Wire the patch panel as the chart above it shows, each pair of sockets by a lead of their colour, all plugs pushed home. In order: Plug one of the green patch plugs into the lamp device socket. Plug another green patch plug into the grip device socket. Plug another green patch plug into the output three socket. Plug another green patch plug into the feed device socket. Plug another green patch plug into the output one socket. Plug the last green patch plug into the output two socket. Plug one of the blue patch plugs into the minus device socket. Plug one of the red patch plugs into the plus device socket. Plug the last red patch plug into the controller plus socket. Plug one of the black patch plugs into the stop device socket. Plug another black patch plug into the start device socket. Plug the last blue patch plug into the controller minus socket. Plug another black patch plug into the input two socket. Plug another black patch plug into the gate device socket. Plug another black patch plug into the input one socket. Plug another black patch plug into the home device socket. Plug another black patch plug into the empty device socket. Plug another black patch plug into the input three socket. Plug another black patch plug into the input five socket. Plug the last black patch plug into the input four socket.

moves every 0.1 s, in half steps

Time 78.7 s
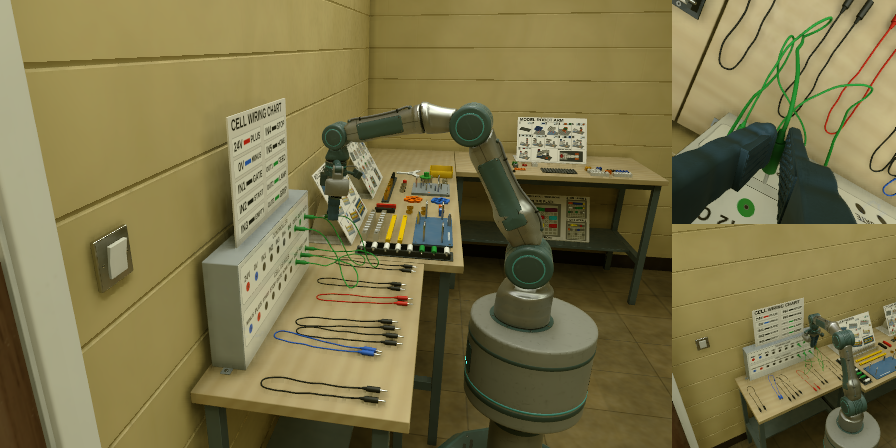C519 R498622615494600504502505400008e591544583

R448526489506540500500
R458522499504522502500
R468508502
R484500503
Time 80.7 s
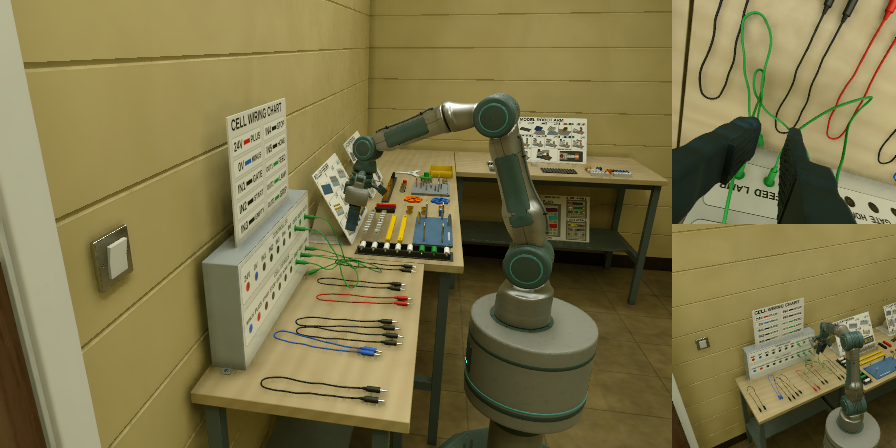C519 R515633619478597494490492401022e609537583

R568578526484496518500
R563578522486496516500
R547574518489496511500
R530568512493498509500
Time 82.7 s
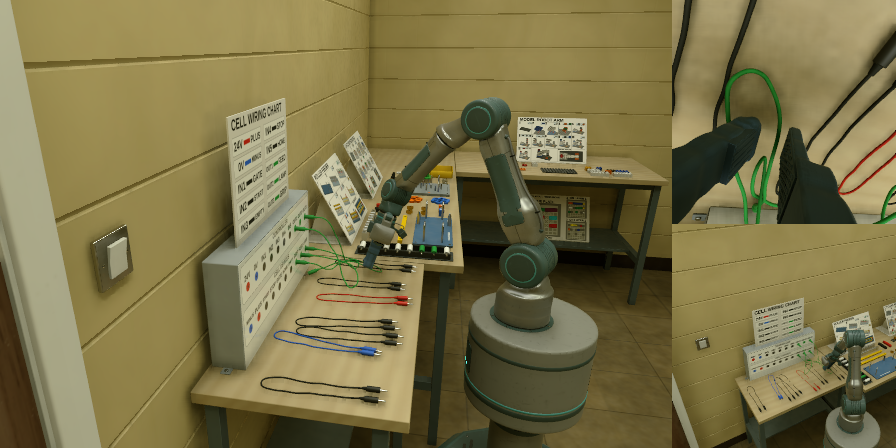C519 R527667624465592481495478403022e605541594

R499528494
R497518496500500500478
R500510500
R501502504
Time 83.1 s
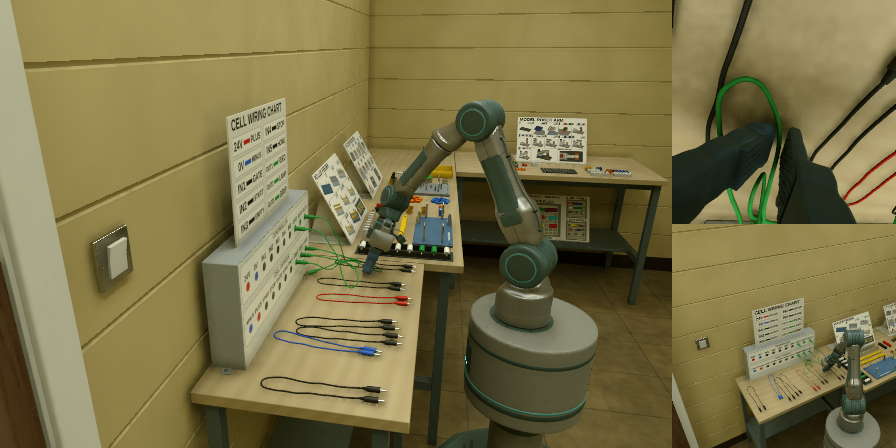C519 R527671624465592481495478403003e602543596

hold
hold
R502494500
R502490500
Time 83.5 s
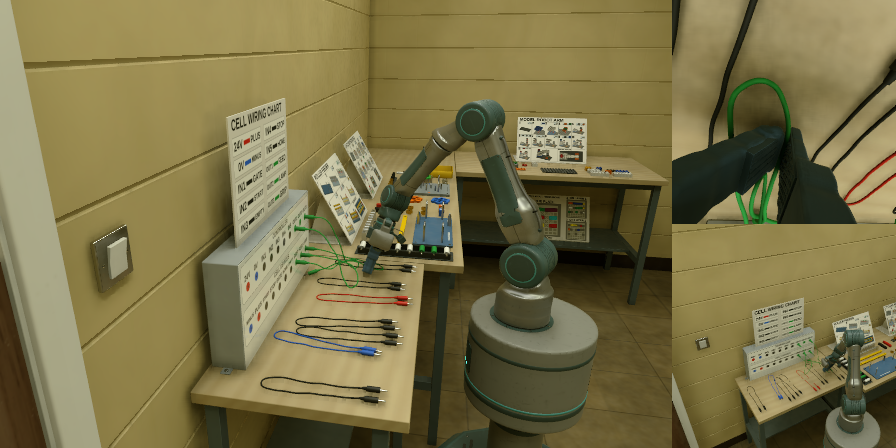C519 R527670625465592481495478403003e602543596

R502490500
hold
hold
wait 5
R502490498500498500500
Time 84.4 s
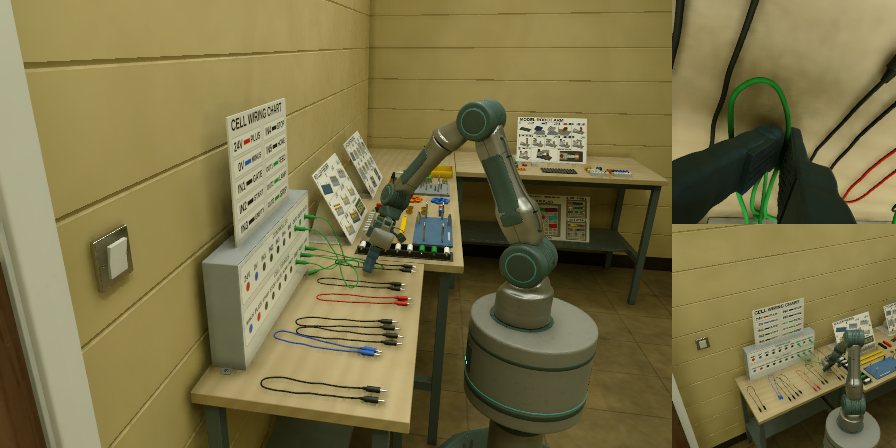C519 R527670625465592481495478403003e602542596

R502480498500496500500
R504470498500488500500
R504466498500476498500
R506464495500460496500
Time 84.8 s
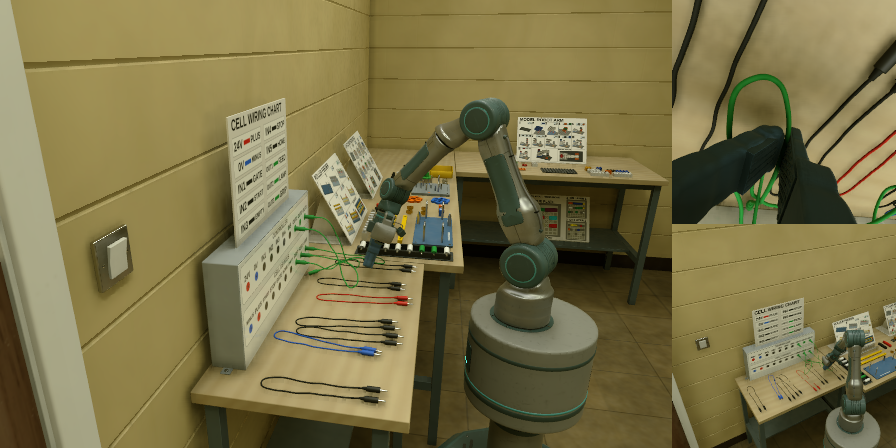C519 R527664625467592477505478403003e604542595

R506460496500444494500
R508458494498436494500
R509458493499432492500
R510458495500430492500
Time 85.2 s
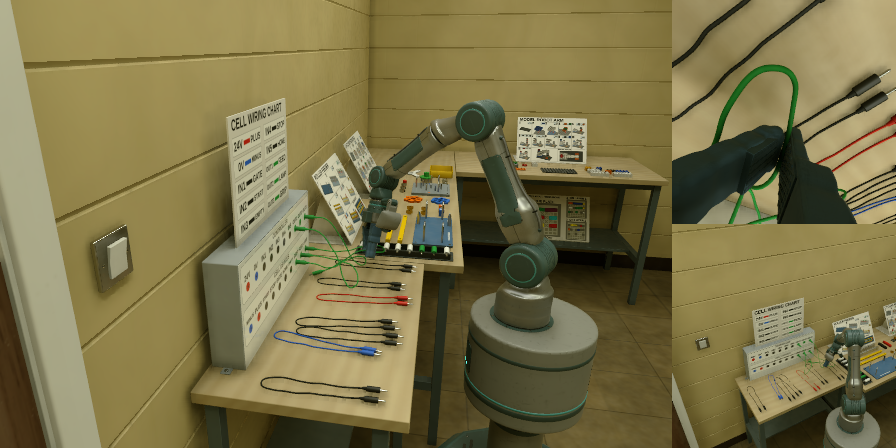C519 R528656624484593466546476414003e601543597

R513456495501430492500
R514456497502430492500
R512454497503432492500
R514456497504432493500
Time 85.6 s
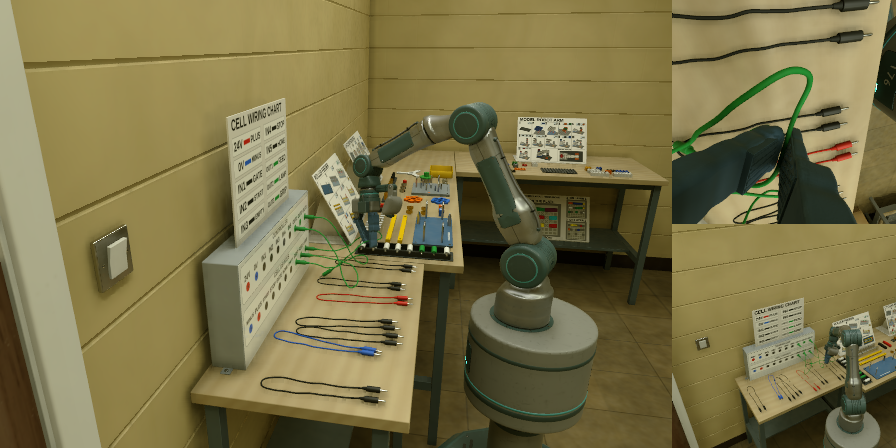C519 R531647623508594466581474447002e597545596

R516456498504430495500
R515456498504430495500
R515458500507430495500
R515456500507432496500
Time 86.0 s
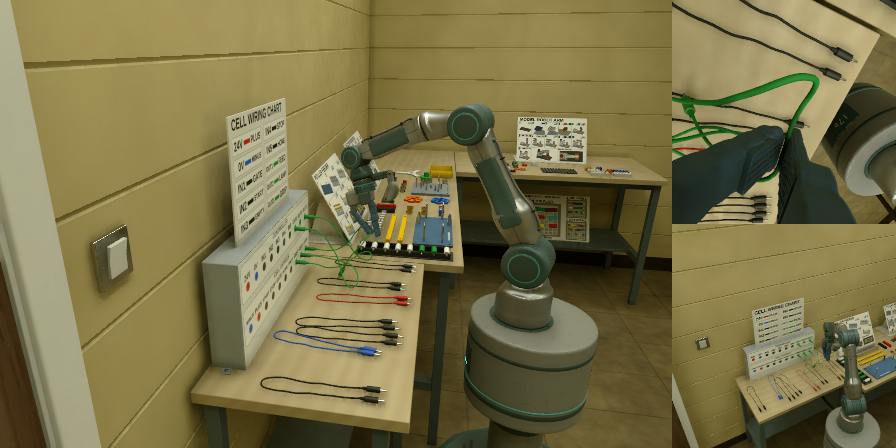C519 R534638623526594478596472494002e595545593

R512454501508432497500
R510454502508430498500
R510454503508430499500
R509454505508430500500
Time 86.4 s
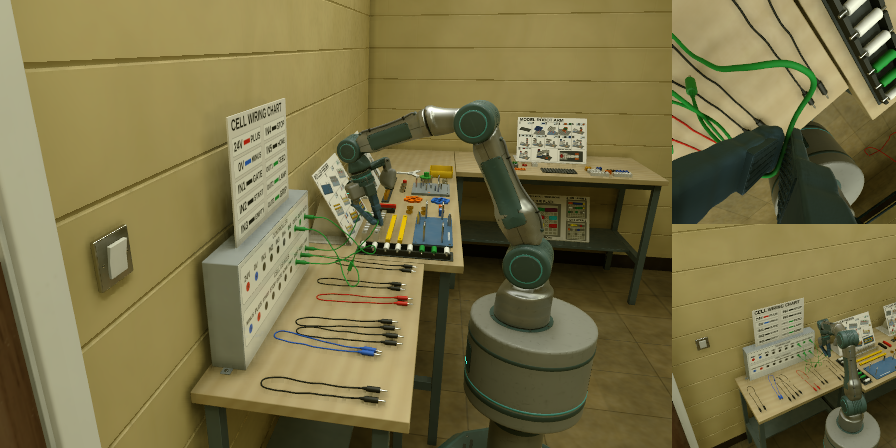C519 R536628624533594499586470541002e598542586

R507454503506432500500
R505456503506432501500
R505460504508432503500
R503468503507438504500
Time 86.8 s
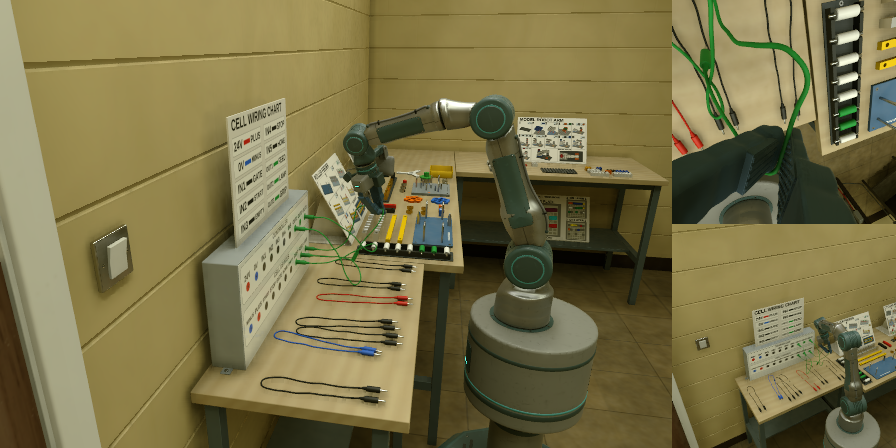C519 R538620625527594520556468577002e607538580

R503476500505448504500
R499484498504466502500
R500488500504484504500
R502494499502494504500
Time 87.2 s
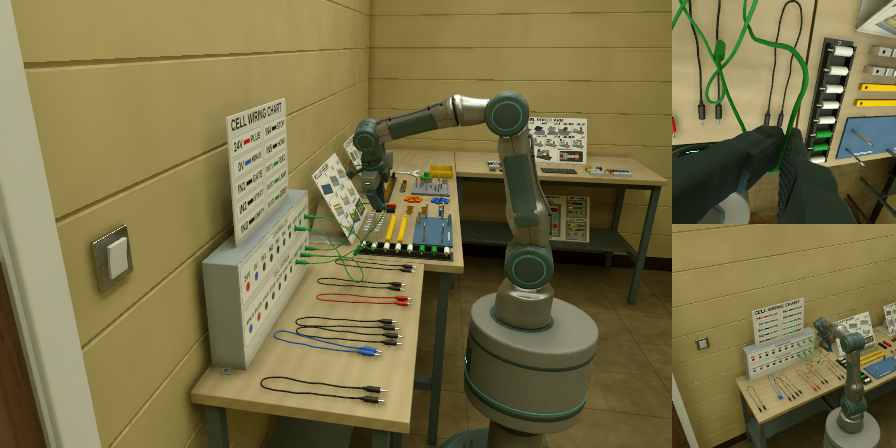C519 R538616625518594530534466588002e614536576

hold
R502498499
hold
hold
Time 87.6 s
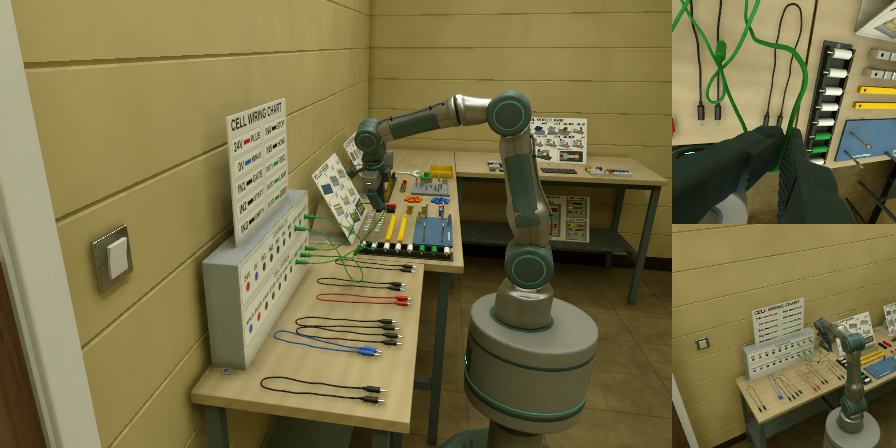C519 R538616625517594530533466588002e614535576

hold
R498498501498508501500
R494498502496516501500
R486500504494528502500
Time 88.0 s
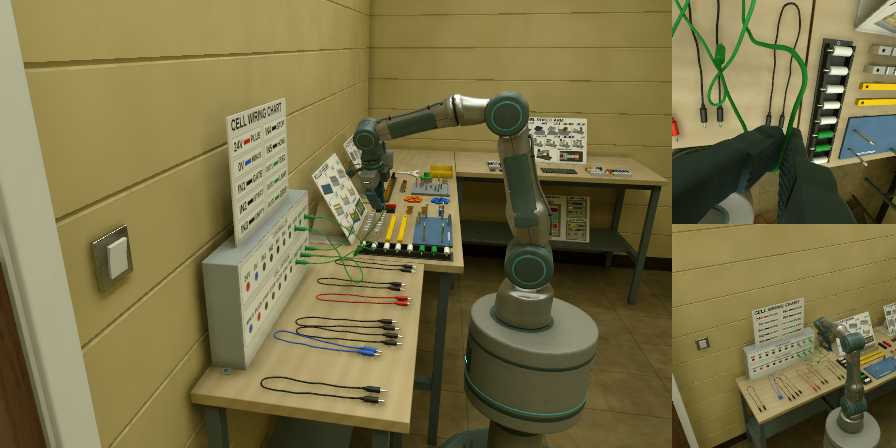C519 R537616625519594527538467586002e612536577

R479498503493540503500
R469496506491546505500
R462492508492548506500
R460486511491550507500
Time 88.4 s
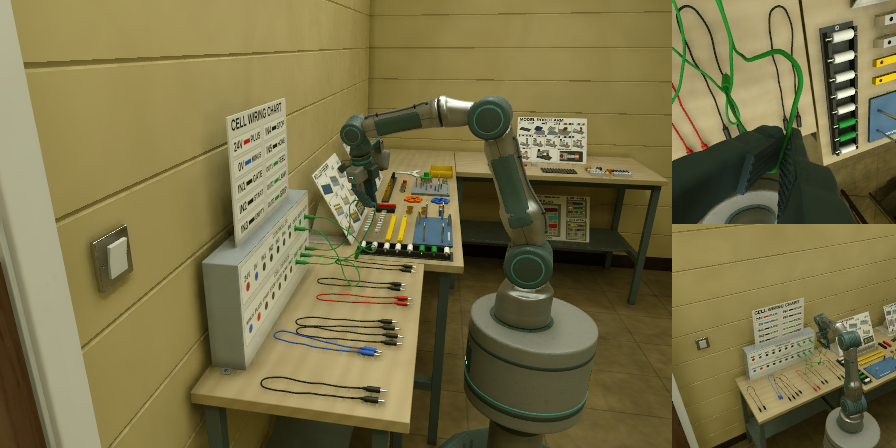C519 R530615627522596515565474571002e603539582

R459482512491550508500
R458478511494550510500
R456474510496550509500
R456472509494550510500
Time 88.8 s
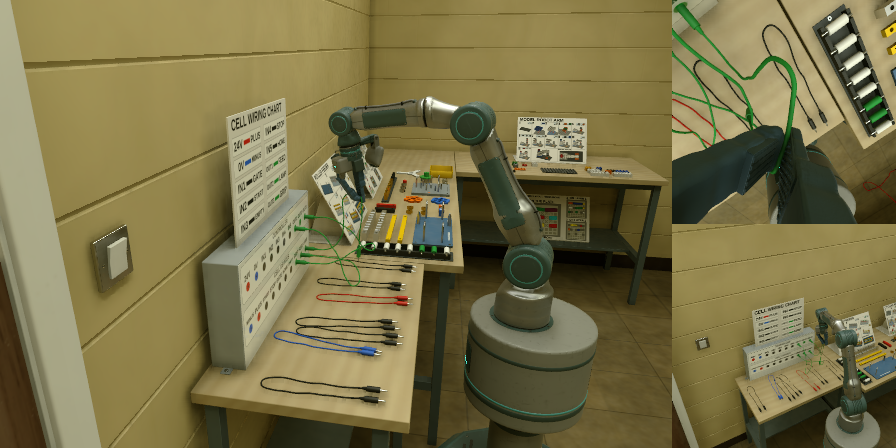C519 R520611629519598502589482542002e594544588

R458472509495550511500
R463474508497548509500
R469476507498544510500
R479484505499532508500
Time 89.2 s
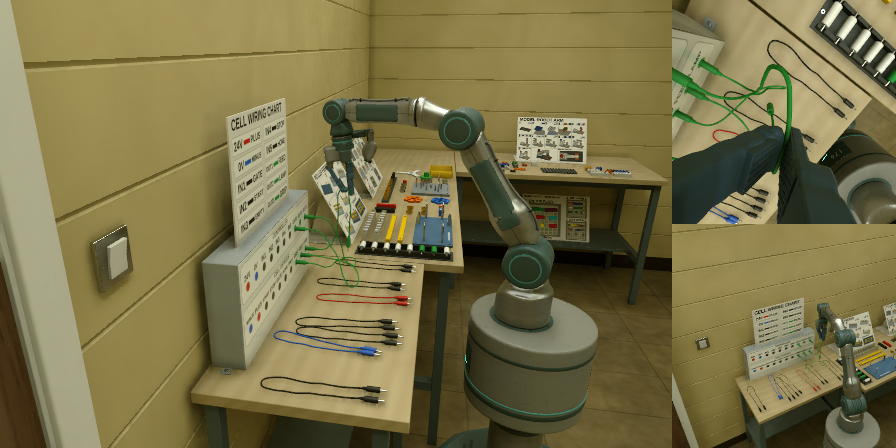C519 R511606631512599494599489509002e589548593

R488488503500520506500
R496494500500510504500
hold
hold
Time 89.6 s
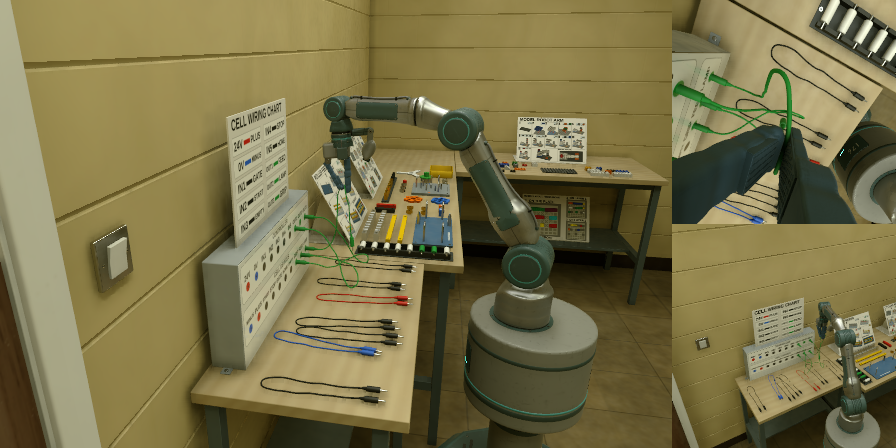C519 R510605632508599492600492499002e589548593

hold
hold
hold
hold
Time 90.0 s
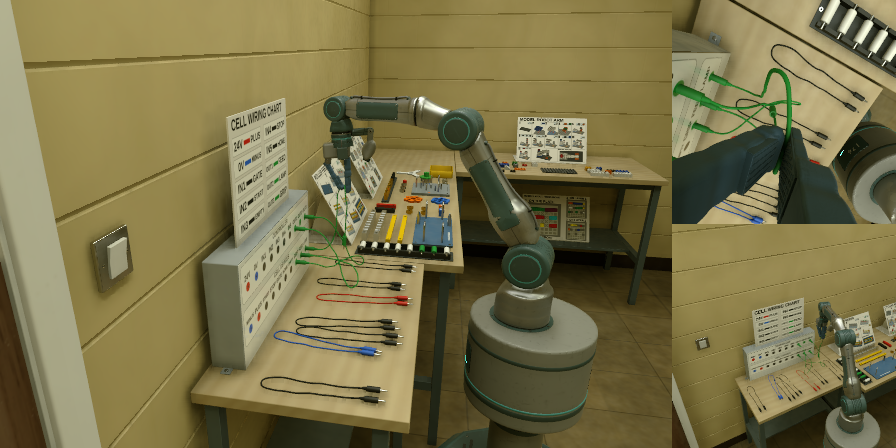C519 R510605632508599492600492499002e589548593

hold
hold
hold
hold
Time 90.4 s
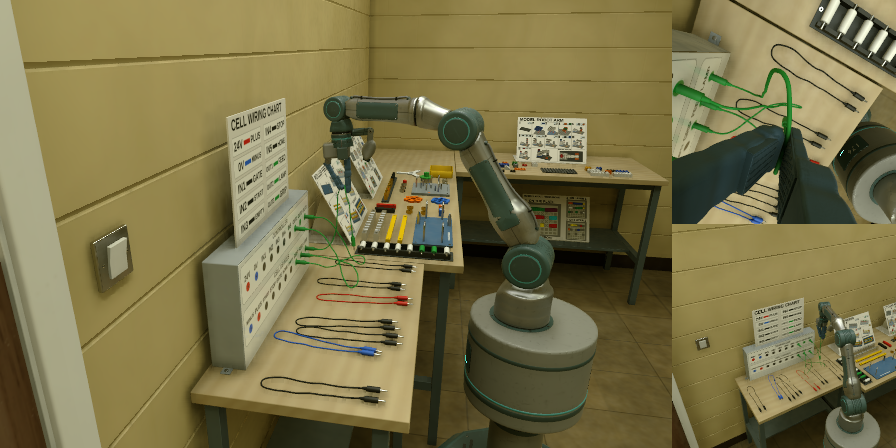C519 R510605632508599492600492499002e589548593

hold
hold
hold
hold
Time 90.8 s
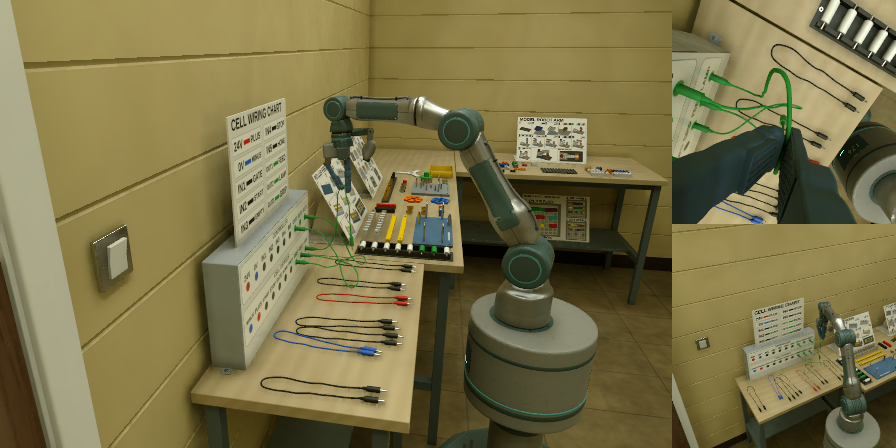C519 R510605632508599492600492499002e589548593

hold
hold
hold
hold
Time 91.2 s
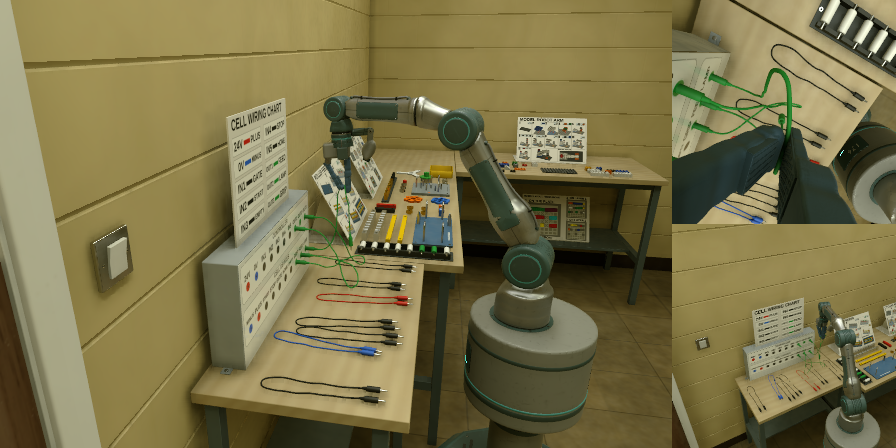C519 R510605632508599492600492499002e589548593

hold
hold
hold
hold
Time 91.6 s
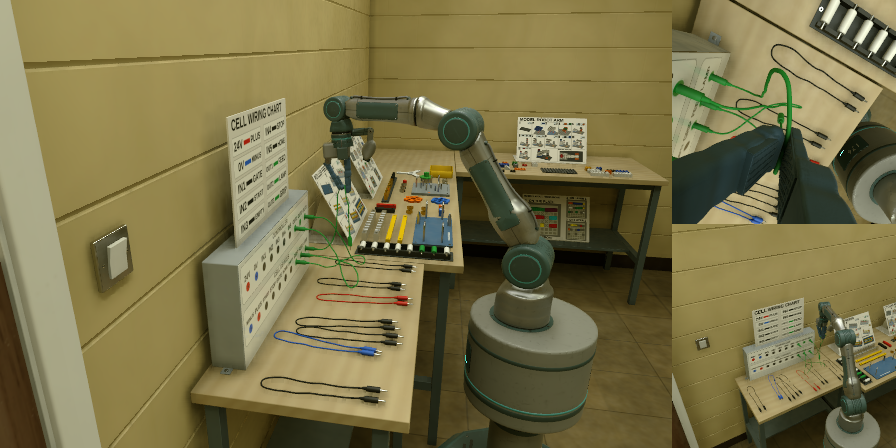C519 R510605632508599492600492499003e589548593

hold
hold
R518498494502494498500
R536500487502484498500
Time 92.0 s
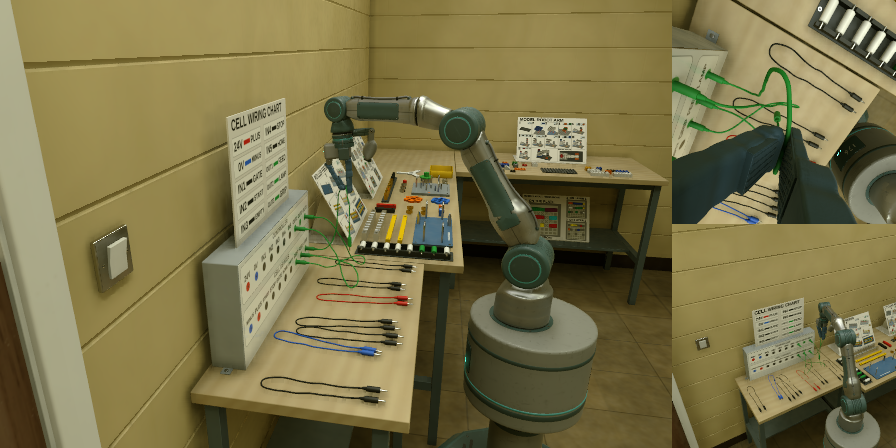C519 R512605631509599493600491503003e590547593

R550500482504470498500
R555500478506456496500
R559506476509446495500
R562512478509442496500
